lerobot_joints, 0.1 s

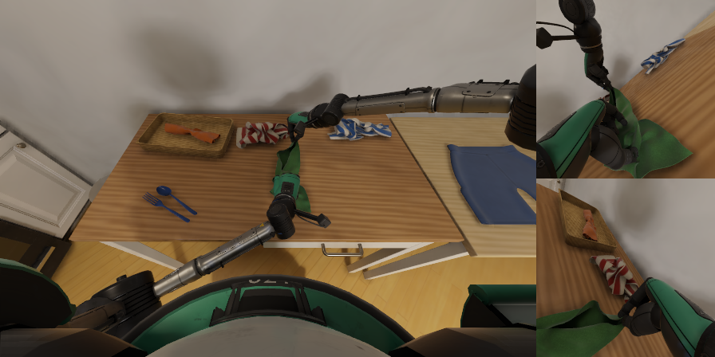R joints 99 32 -125 81 82 -18 26, 602 -93 917, 8 6 -99, 81 57 10, 0, tips 8 41 123, 18 44 123, 7 45 63, -10 42 56, -22 42 51. L joints 14 12 -61 103 -36 -60 62, 423 -80 848, 41 -8 -91, -89 18 -42, 27, tips 15 -18 125, 15 -76 125, 6 -43 75, -10 -40 66, -21 -39 60. Torso joints 329. Base. Head 0 52. Camera 95 0 1375, 58 0 -82, 0 -100 0
{"right_j1.pos": 98.6, "right_j2.pos": 32.1, "right_j3.pos": -125.1, "right_j4.pos": 80.9, "right_j5.pos": 81.6, "right_j6.pos": -17.9, "right_j7.pos": 25.6, "right_grip.pos": 0, "right_thumb_x.pos": 7.6, "right_thumb_y.pos": 41.0, "right_thumb_z.pos": 123.0, "right_index_x.pos": 18.1, "right_index_y.pos": 44.3, "right_index_z.pos": 123.3, "right_middle_x.pos": 6.5, "right_middle_y.pos": 45.0, "right_middle_z.pos": 62.8, "right_ring_x.pos": -10.4, "right_ring_y.pos": 42.5, "right_ring_z.pos": 56.0, "right_little_x.pos": -21.9, "right_little_y.pos": 41.7, "right_little_z.pos": 51.1, "left_j1.pos": 13.8, "left_j2.pos": 12.2, "left_j3.pos": -60.9, "left_j4.pos": 102.5, "left_j5.pos": -36.1, "left_j6.pos": -60.4, "left_j7.pos": 62.3, "left_grip.pos": 28, "left_thumb_x.pos": 14.8, "left_thumb_y.pos": -18.0, "left_thumb_z.pos": 124.6, "left_index_x.pos": 14.9, "left_index_y.pos": -75.9, "left_index_z.pos": 125.3, "left_middle_x.pos": 6.4, "left_middle_y.pos": -43.2, "left_middle_z.pos": 74.7, "left_ring_x.pos": -9.9, "left_ring_y.pos": -40.2, "left_ring_z.pos": 66.1, "left_little_x.pos": -21.2, "left_little_y.pos": -39.0, "left_little_z.pos": 59.7, "t1.pos": 329.2, "forward.pos": 0.0, "left.pos": 0.0, "turn_left.pos": 0.0, "pan.pos": -0.1, "tilt.pos": 51.9}

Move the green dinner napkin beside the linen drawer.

{"right_j1.pos": 98.6, "right_j2.pos": 32.1, "right_j3.pos": -125.1, "right_j4.pos": 80.9, "right_j5.pos": 81.7, "right_j6.pos": -17.9, "right_j7.pos": 25.6, "right_grip.pos": 0, "right_thumb_x.pos": 16.5, "right_thumb_y.pos": 57.7, "right_thumb_z.pos": 117.6, "right_index_x.pos": 20.4, "right_index_y.pos": 30.7, "right_index_z.pos": 117.0, "right_middle_x.pos": 6.6, "right_middle_y.pos": 44.3, "right_middle_z.pos": 62.9, "right_ring_x.pos": -10.6, "right_ring_y.pos": 42.3, "right_ring_z.pos": 55.8, "right_little_x.pos": -21.3, "right_little_y.pos": 41.1, "right_little_z.pos": 51.8, "left_j1.pos": 14.1, "left_j2.pos": 12.1, "left_j3.pos": -60.8, "left_j4.pos": 102.2, "left_j5.pos": -36.0, "left_j6.pos": -60.2, "left_j7.pos": 62.3, "left_grip.pos": 22, "left_thumb_x.pos": 14.8, "left_thumb_y.pos": -24.0, "left_thumb_z.pos": 124.6, "left_index_x.pos": 14.9, "left_index_y.pos": -70.9, "left_index_z.pos": 125.2, "left_middle_x.pos": 6.4, "left_middle_y.pos": -43.1, "left_middle_z.pos": 74.7, "left_ring_x.pos": -10.0, "left_ring_y.pos": -40.2, "left_ring_z.pos": 66.3, "left_little_x.pos": -21.0, "left_little_y.pos": -39.0, "left_little_z.pos": 60.0, "t1.pos": 329.2, "forward.pos": 0.0, "left.pos": 0.0, "turn_left.pos": 0.0, "pan.pos": 0.0, "tilt.pos": 51.9}
